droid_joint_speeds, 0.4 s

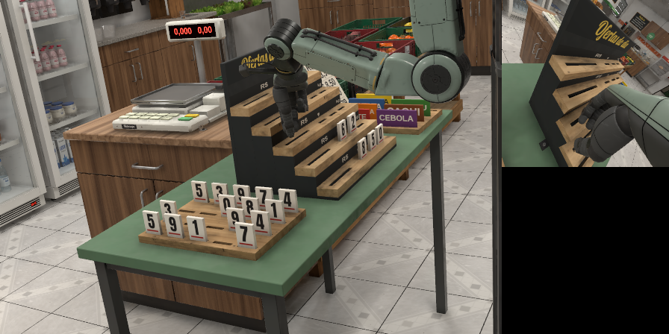R joints 12 -12 122 -34 -95 59, 399 -173 961, -3 1 -100, 20 -98 -1, 27, tips 19 33 149, 31 79 150, 8 80 150, -13 48 79. Torso joints 800. Base. Camera 19 1319 1391, 30 -90 -32, -95 -27 -13

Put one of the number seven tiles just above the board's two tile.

[-0.64, 0.17, -0.44, -0.18, -0.41, 1.12, 0.76, 0.000, 0.000, 0.000, 0.000, 0.000, 0.000, 0.000, 0.000, 0.000, 0.000, 0.000, 0.000, 0.000, 0.000, 0.000, 0.000]
